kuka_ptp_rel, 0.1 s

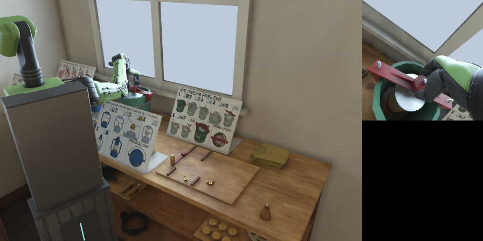R joints 55 44 51 -84 41, 570 -643 257, 1 -1 -100, 29 -96 1, 39, tips 16 19 124, 24 72 125, 7 73 126, -10 43 56. Torso joints 706. Base. Camera -1040 175 918, 72 -53 -46, -60 -80 -2

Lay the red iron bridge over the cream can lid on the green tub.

GRIP(38.4)
SET_thumb({thumb_x -0.5, thumb_y -6.2, thumb_z 1.0})
SET_index({index_x 0.5, index_y 3.8, index_z 0.5})
SET_middle({middle_x -0.1, middle_y 4.2, middle_z 1.0})
